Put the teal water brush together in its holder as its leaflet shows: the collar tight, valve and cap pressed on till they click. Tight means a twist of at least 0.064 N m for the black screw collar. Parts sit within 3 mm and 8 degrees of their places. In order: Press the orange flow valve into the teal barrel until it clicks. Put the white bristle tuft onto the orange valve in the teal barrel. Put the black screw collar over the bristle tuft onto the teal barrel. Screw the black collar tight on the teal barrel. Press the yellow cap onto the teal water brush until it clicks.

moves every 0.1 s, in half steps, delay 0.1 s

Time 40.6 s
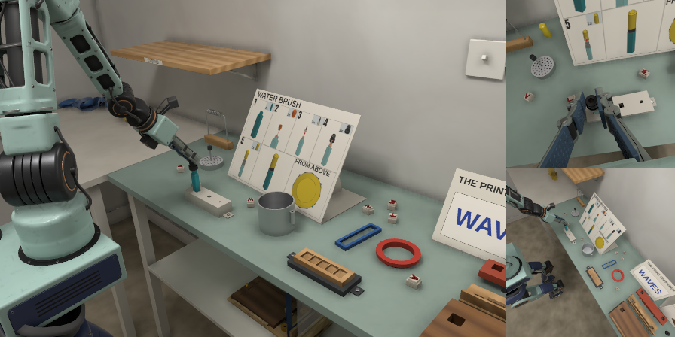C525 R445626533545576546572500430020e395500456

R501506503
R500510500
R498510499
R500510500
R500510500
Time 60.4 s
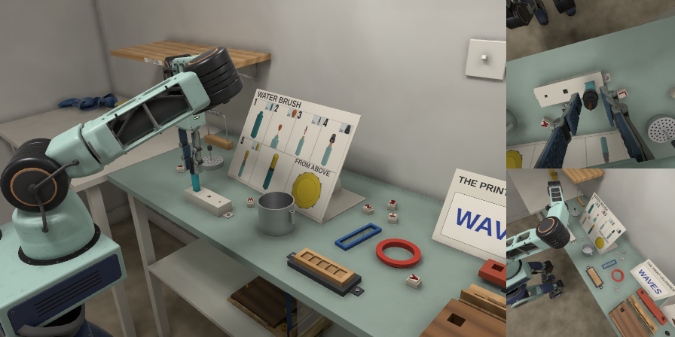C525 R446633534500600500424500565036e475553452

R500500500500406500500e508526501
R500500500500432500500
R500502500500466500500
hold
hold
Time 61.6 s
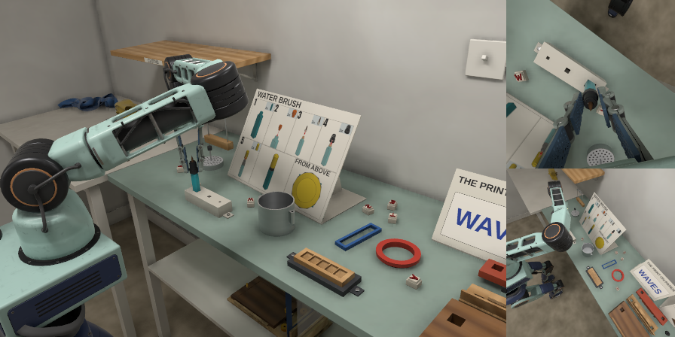C525 R446634534500600500400500496027e477559452

hold
hold
R500498500500512500493
R500498500500542500504
R500500500500572500500
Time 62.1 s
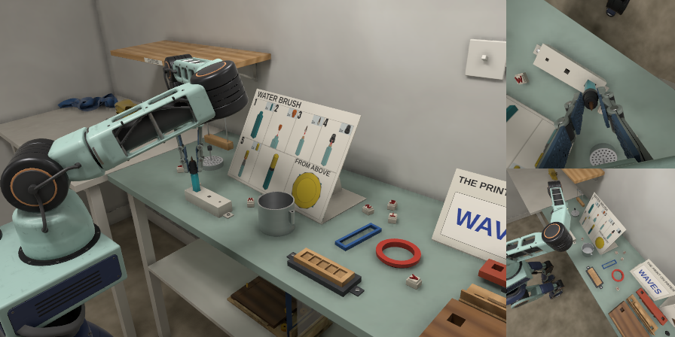C525 R446633534500600500400500505026e477558452

R500500500500596500500e494482500
R500500500498608499500
R500500500497612501500
R501500498500612500500
R501500498500612500500e490472498
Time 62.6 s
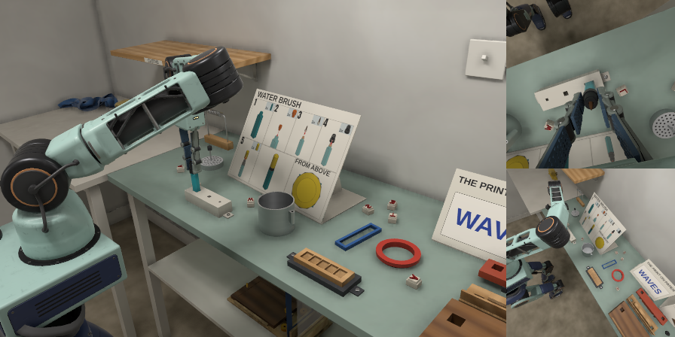C525 R446633534500600500446500584026e475552452

R501500498498612499500
R500500500497612501500
R498500499498612499500
R499500497498612499500e482470504
R499500497497612501500
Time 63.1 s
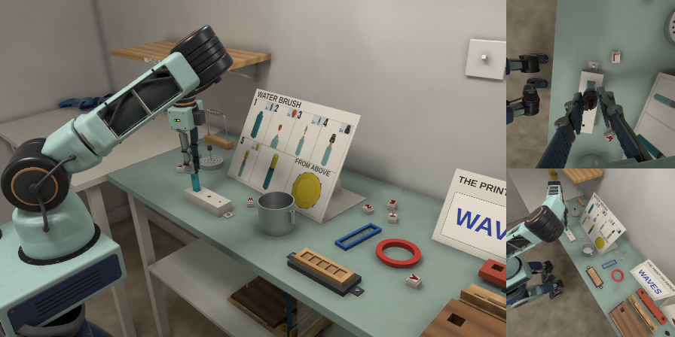C525 R446634534500600500548500588026e470543453

R501500498499614502500
R498500499499614502500
R498500499498614499500
R498500499498612499500
R498500499499612502500e474470508
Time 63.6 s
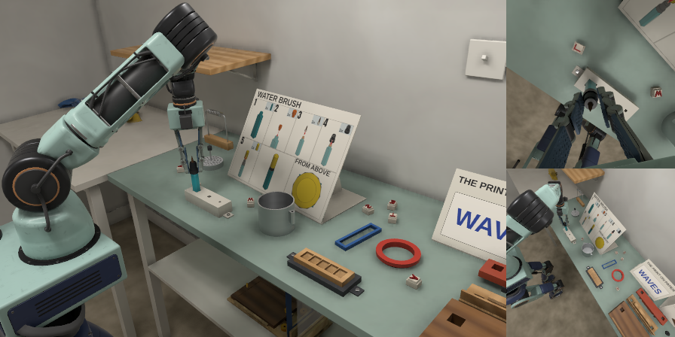C525 R446634534500600500600500498026e464533454

R498500499500610500500
R500500500500614500500
R500500500498614499500
R500500500497614501500
R500500500498612499500e468478512
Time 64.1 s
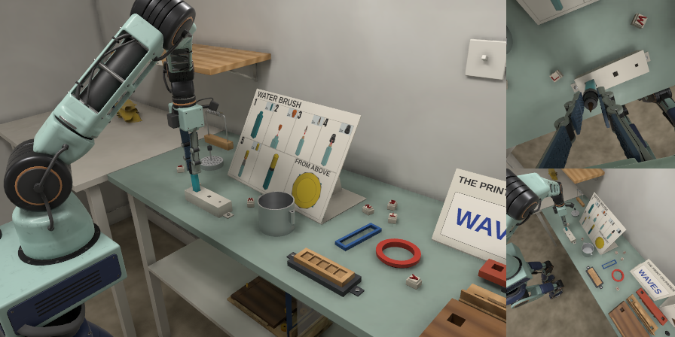C525 R446634534500600500547500411026e455524456

R501502498498612499500
R501502498498614499500
R499502497498612499500
R498502499498606499500
R499502497497592501500
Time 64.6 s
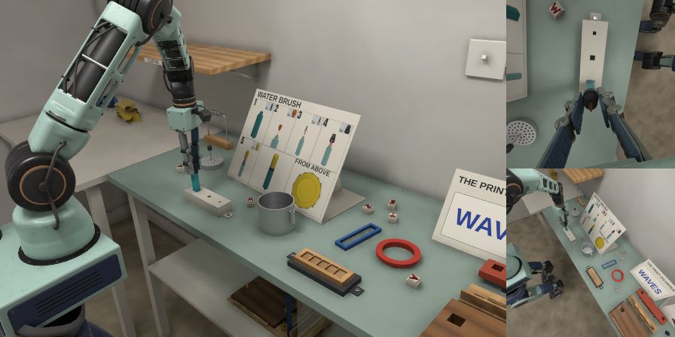C525 R446634534500600501445501416026e445517459

R501502498497570501500
R498500499497536501500
R498500499
hold
hold
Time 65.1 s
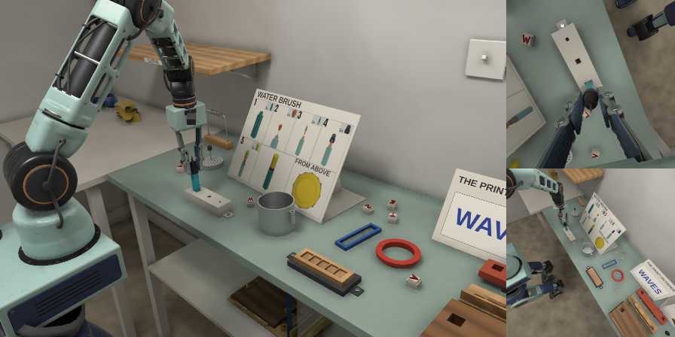C525 R446634534500600500416500446026e440515461

R498500499500498500514
R498500499500498500510
hold
R502500501
R502500501499490502500
R500500500500462500500
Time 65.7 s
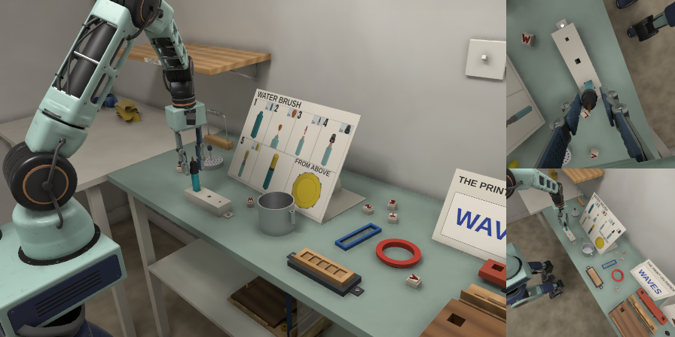C525 R446634534500600500416500445036e440515461

R500500500500432500500
R500500500500410500500
R502500501500398500500e539522486
R500500500500394500500
R500500500502394501500
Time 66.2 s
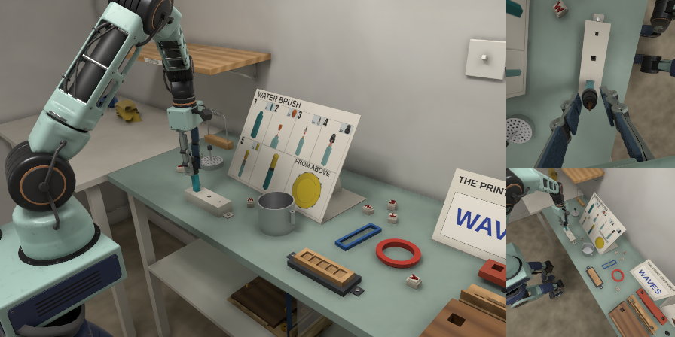C525 R446634534500600500468500405036e446518459

R500500500502394501500
R500502500500392500500
R500502500500394500500
R499500502500394500500
R500500500502394501500
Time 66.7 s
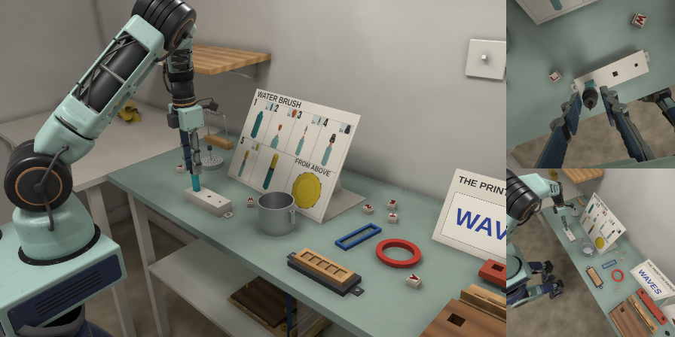C525 R446634534500600500564500423036e456525456

R500500500501394503500
R500500500500394500500e535538491
R499500502500394500500
R500500500500394500500
R500500500502400501500
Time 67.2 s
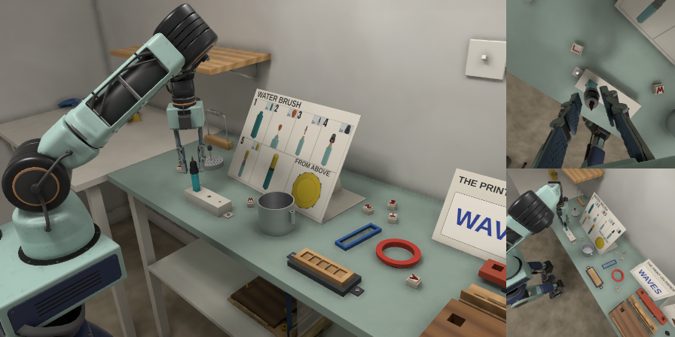C525 R446634534500600500599500514036e465534454

R500500500502412501500
R500500500500436500500
R500502500500468500500
hold
R500500500
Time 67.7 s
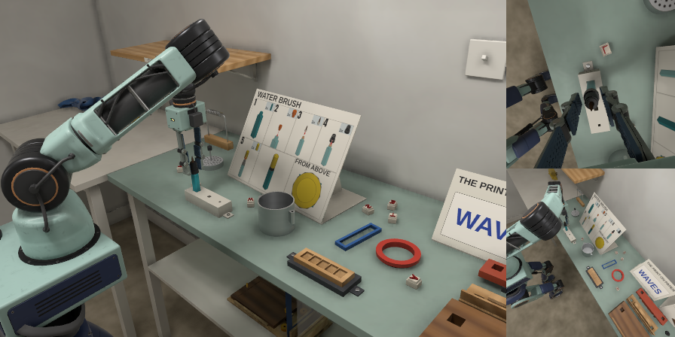C525 R446634534500600500568500574036e469540453

hold
R500500500500500500485
hold
hold
hold
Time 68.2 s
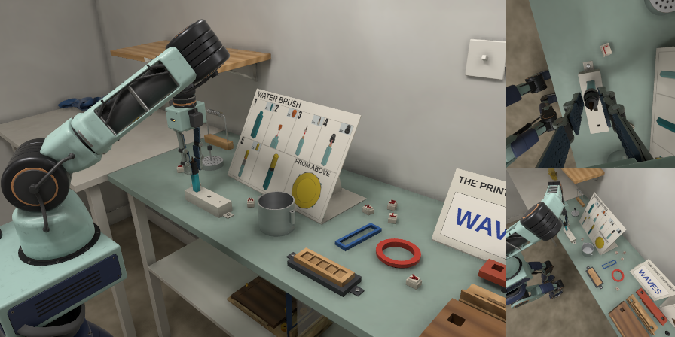C525 R446634534500600500567500574025e469540453

hold
hold
R500500500498510499495
R500500500498536499500
R500500500500562500500e490486503
R500500500500578500500
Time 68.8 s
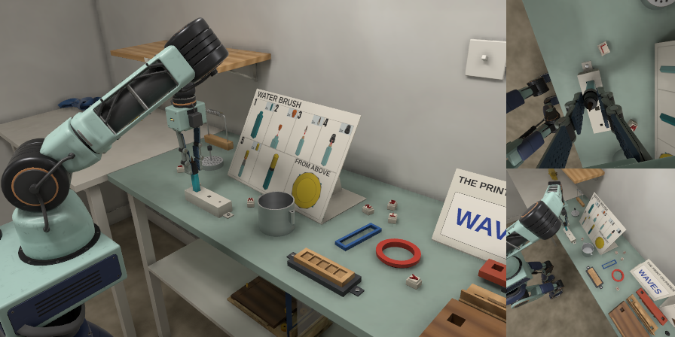C525 R446634534500600500576500565024e468539453

R500500500498586499500
R498500499498592499500
R499500497498592499500
R499500497498590499500
R498500499498592499500
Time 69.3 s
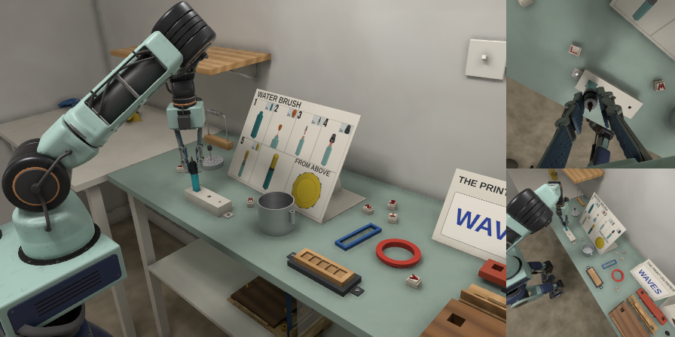C525 R446634534500600500599500489024e462531454

R501500498500592500500e478478507
R501500498499590502500
R501500498497590501500
R498500499498582499500
R498500499498558499500
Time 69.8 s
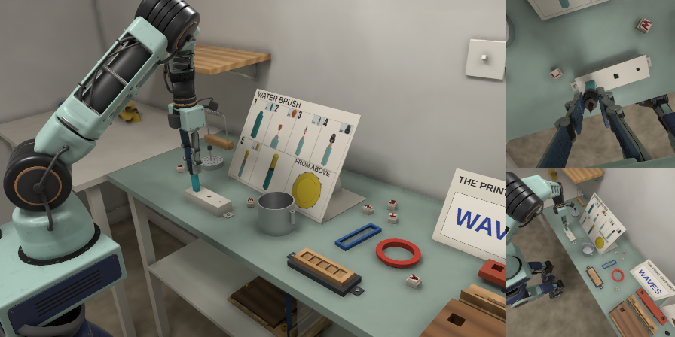C525 R446634534499600500556501417024e456525456

R500500500498540499500
R500500500498532499500
R501500498498532499500
R501500498500532500500
R501500498498530499500
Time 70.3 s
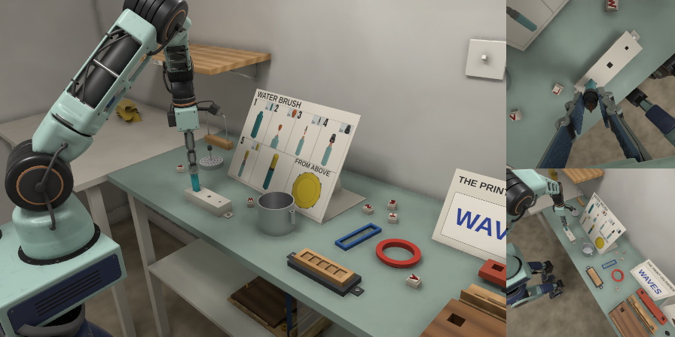C525 R446634534500600500516500401024e451521458

R501500498498530499500
R501500498498532499500
R501500498497532501500
R498500499497532501500
R498500499498532499500
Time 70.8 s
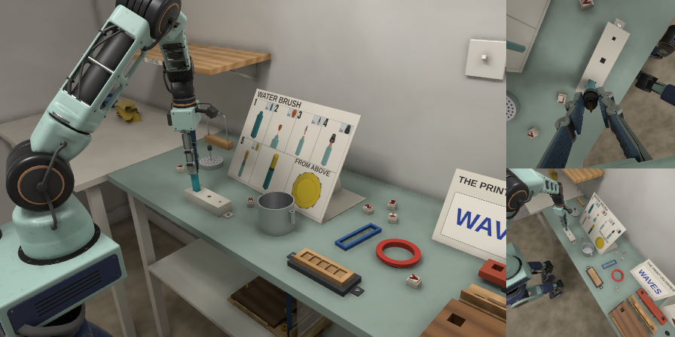C525 R446634534500600501486501401024e448519458

R499500497498532499500
R499500497497532501500
R499500497497532501500
R498500499498532499500
R498500499498532499500
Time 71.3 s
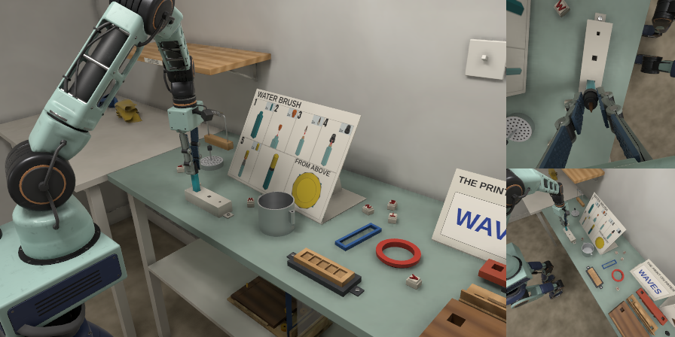C525 R446634534500600501457500410024e445517459

R500500500500500500500
hold
hold
hold
hold
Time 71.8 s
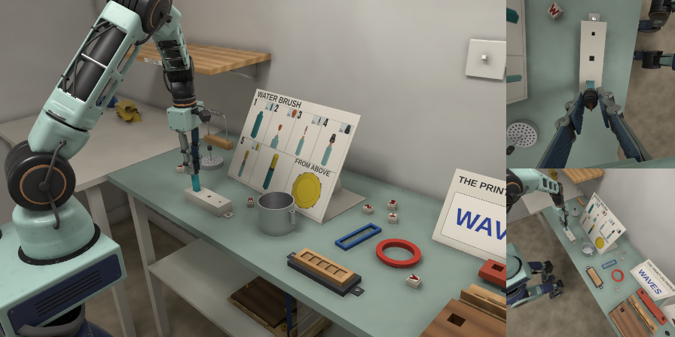C525 R446634534500600500452500412025e444517460

R500500500500502500500
R500500500500518500500
R500500500500532500500
R500500500500526500500
hold
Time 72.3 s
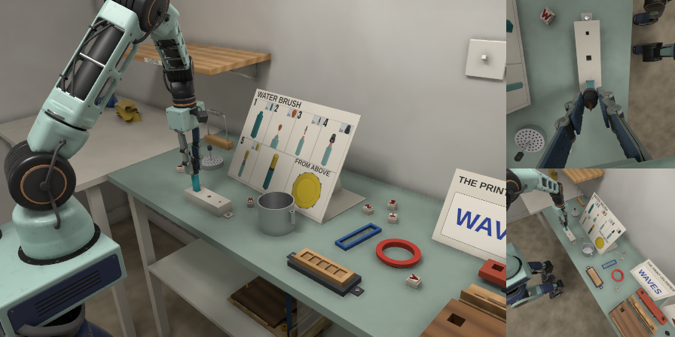C525 R446634534500600501440501420026e443516460

hold
R501500498500502500520
hold
hold
hold
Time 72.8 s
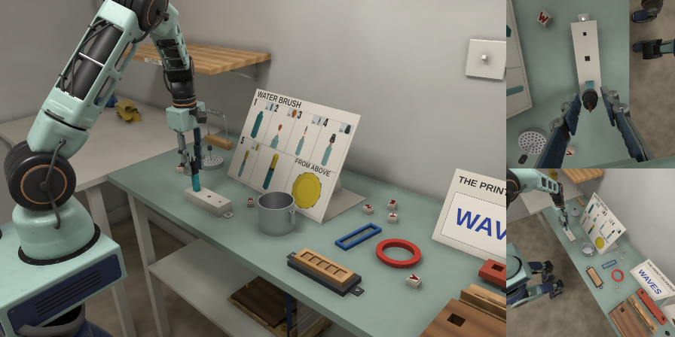C525 R446634534500600501438501421044e443516460

R499496502
R500484500
R499468502
R503444510
R507430522500498500500e498492487
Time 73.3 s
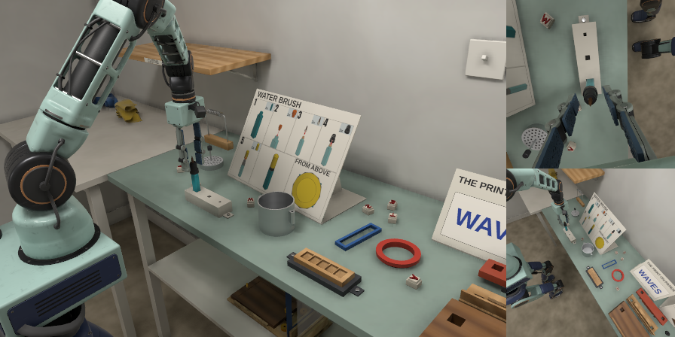C525 R446629534500600501438501421046e442515459

R515434546503492497500e515510501
R524454568505482493500e517524523
R528480582509470488500
R527502591512462483500
R527522589514456479500
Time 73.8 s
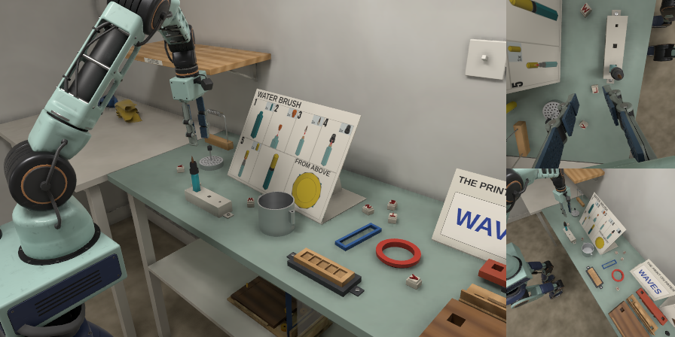C525 R451616551506600506453508412046e444518462

R526538586515450476500
R526548582514448473500
R525552579513448471500
R523556578513450471500
R523556578512450468500
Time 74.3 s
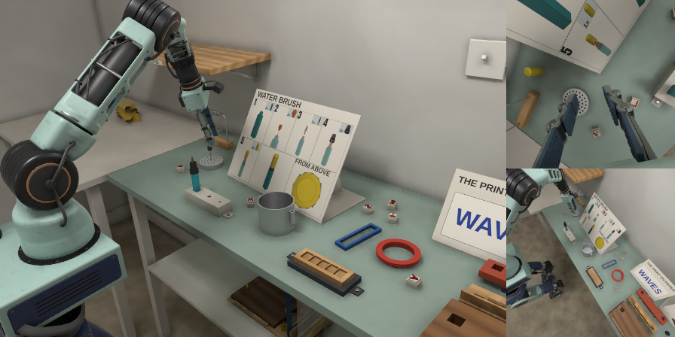C525 R458627573522595523501524403046e445528474

R526550580510450465500
R530544581508452465500
R539536580507454464500
R545528580505454462500
R546520572506456460500
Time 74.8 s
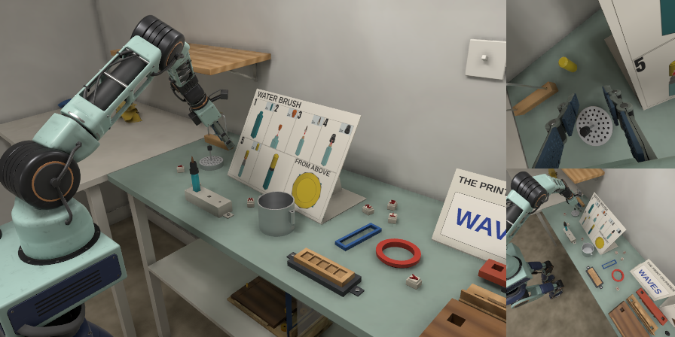C525 R468639595536583542550521416046e444540486

R543512564504460461500
R536508553502466465500
R529508543502474471500
R518506528502484482500
R511502517502490490500
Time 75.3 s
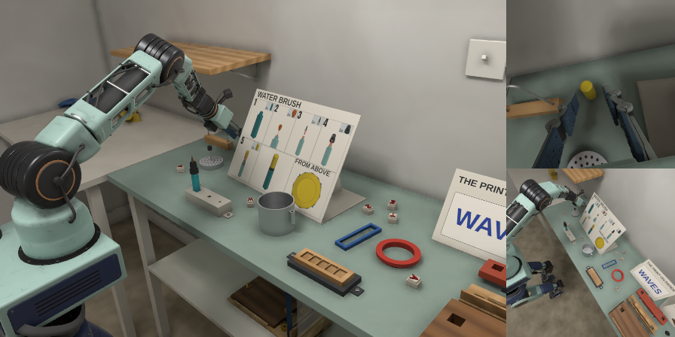C525 R478641610545570556577502436046e441550494

R505502508
hold
hold
R500500500501500498500
hold
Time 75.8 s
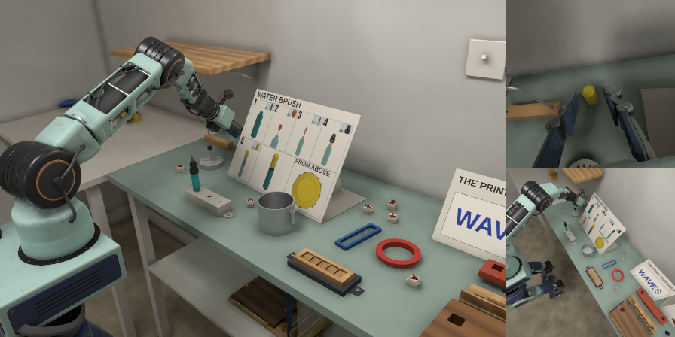C525 R479641612545569557578500438046e441552495

hold
R506508506
R510516514
R513528524
R516534527502498501500
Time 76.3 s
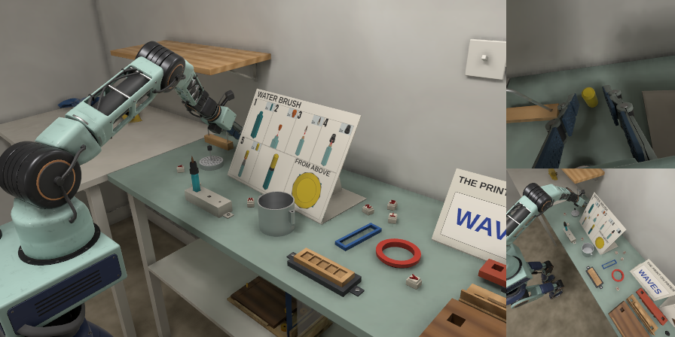C525 R480644614546568557578499438046e440555496

R513534524
R511530517
R505520510
R504514506500500500500
hold
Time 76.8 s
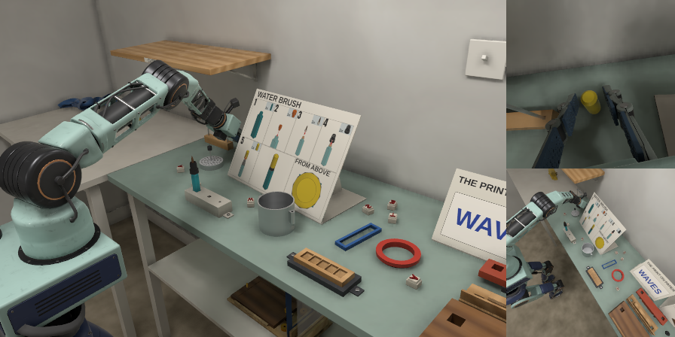C525 R483652619545568558579500439046e441566500

hold
hold
R500500500500500500473
hold
hold
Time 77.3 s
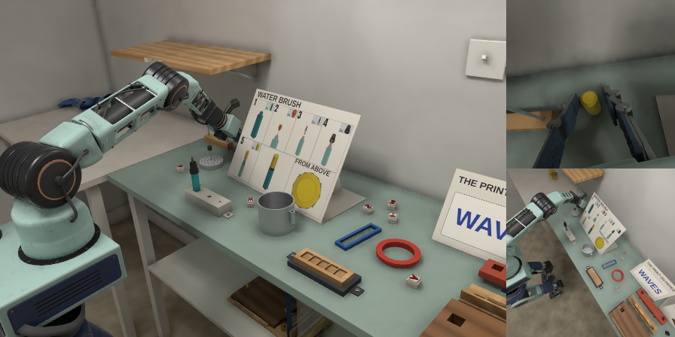C525 R483652619545568558579500439039e440567500

hold
hold
hold
R501498498500500500493
R498488495
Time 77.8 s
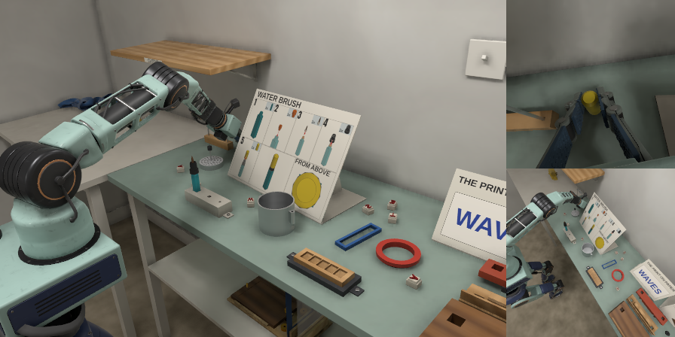C525 R483652619545568558579500439024e440567500

R494474487
R482462468500500500504
R471460445
R462464429
R458470421e499414457
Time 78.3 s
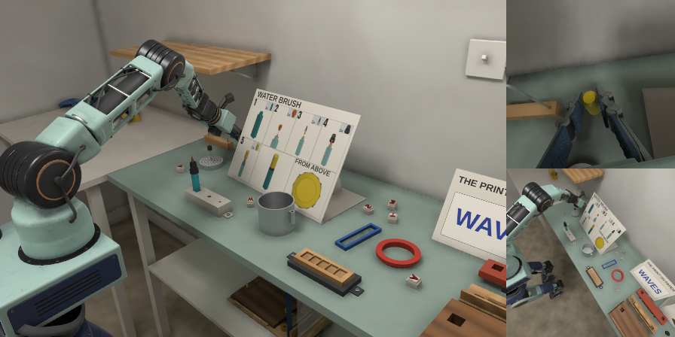C525 R478644610545567559579500439024e441553496

R455478420
R453482419
R454482422
R456478420
R461470420497502501500
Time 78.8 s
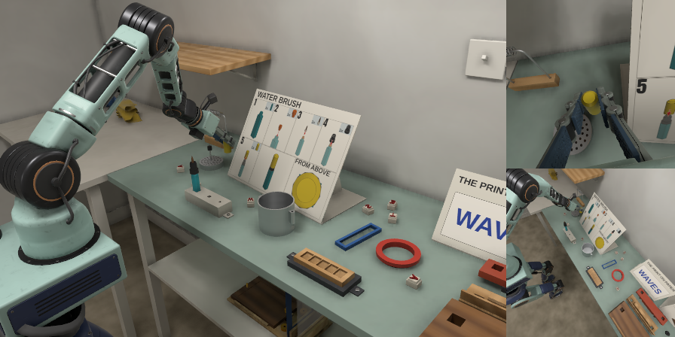C525 R466637588545568558579500439024e439533484

R467460422497504501500
R474454425498508499500
R478450426498512499500
R480448427497514501500
R480446425497516501500
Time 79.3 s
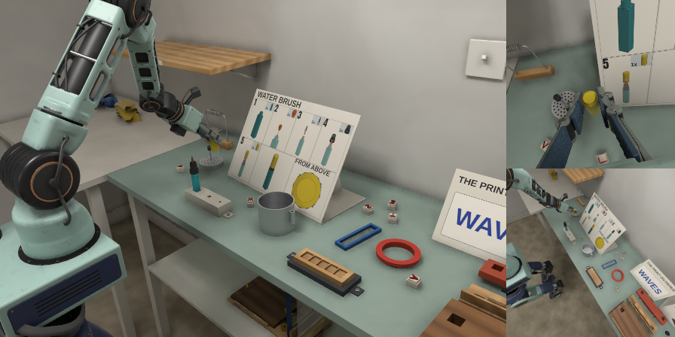C525 R458625567549568555575500434024e433516470

R479450424500516500500
R479454424498516499500
R480464427498518499500
R480478433498518499500
R482490444498514499500
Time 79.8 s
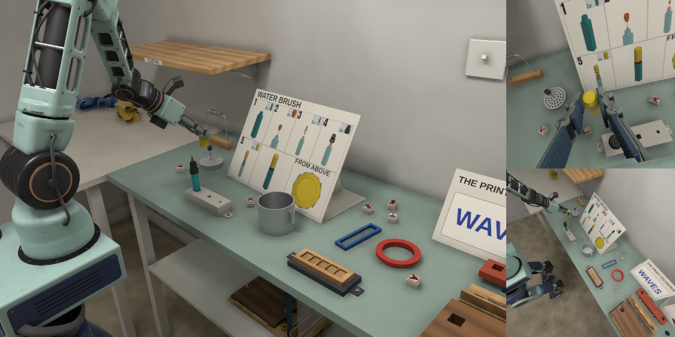C525 R453613546556568547564500423024e419502455

R487498455498512499500
R490502469499508502500
R492504480499504502500
hold
R499500497
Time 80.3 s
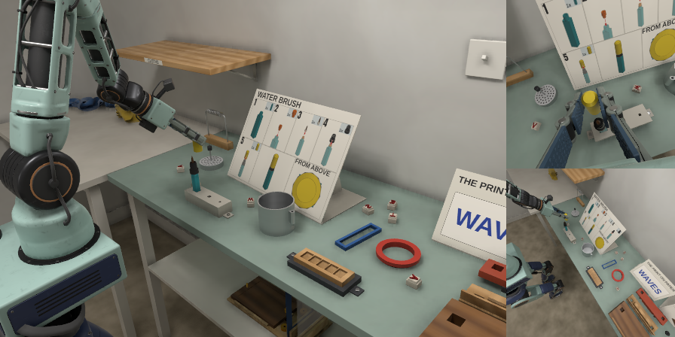C525 R450613536559568543558500419024e413499450

hold
hold
R488504493
R476512489
R478522490
R488532493
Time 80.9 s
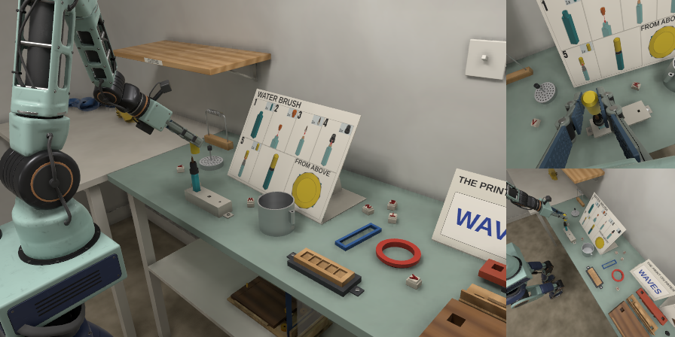C525 R447614535559568543558500419024e413499450

R495530496
R496520499
hold
R500502500
hold
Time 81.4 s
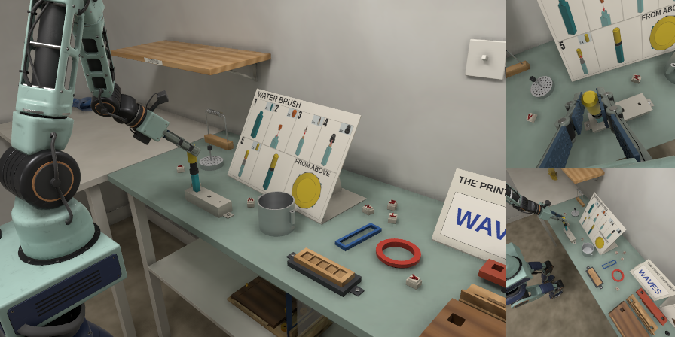C525 R445620534559568543558500419024e415501455

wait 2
R502502501
R502504501
R500504500
R498506499
R500508500
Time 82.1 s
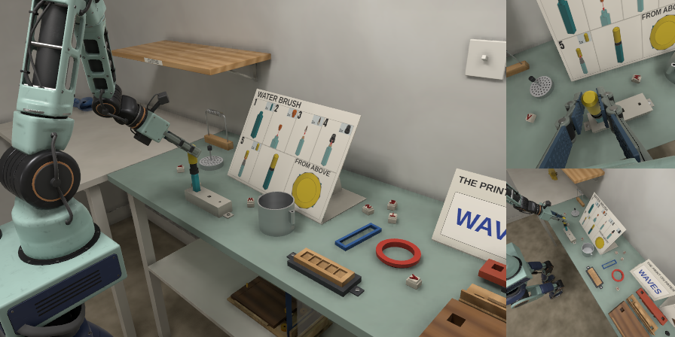C525 R446621534559568543558500419024e416501455

R502512501
R500510500
R502498501
hold
R500496500
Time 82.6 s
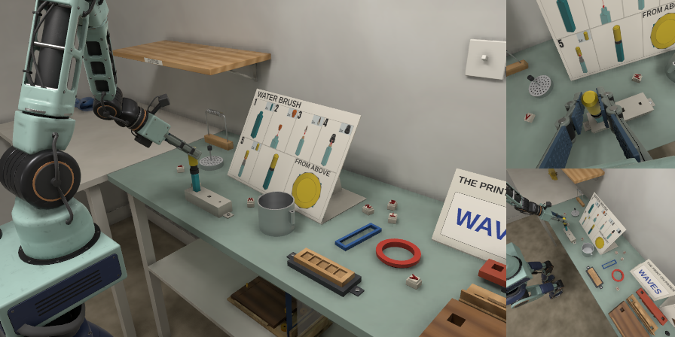C525 R446622534559568543558500419024e417502457

hold
hold
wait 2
R501500503
R501498503
R500498500
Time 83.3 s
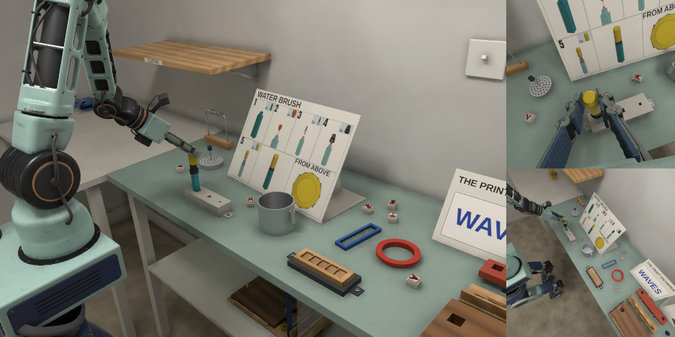C525 R446622535559568543558500419024e417502456

hold
R498500499
R498504499
R500508500
R500508500
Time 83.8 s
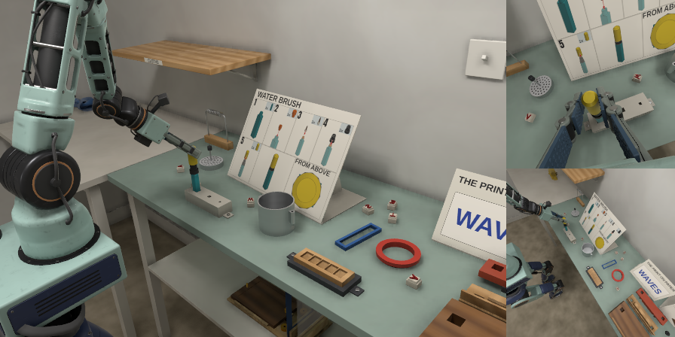C525 R446622534559568543558500419024e417502456

R500500500
hold
hold
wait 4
R500498500
R500496500
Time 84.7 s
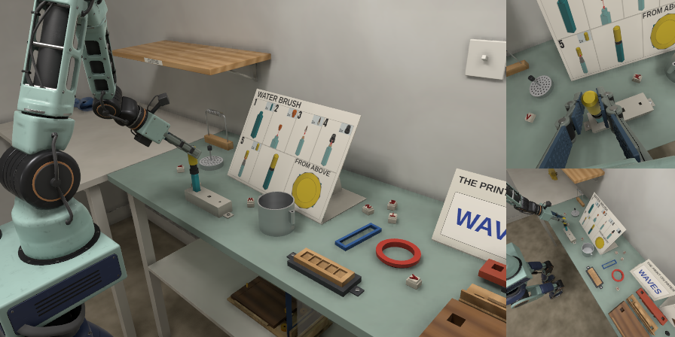C525 R446622534559568543558500419024e417502456

hold
R499500497
R499504497
R498508499
R500510500
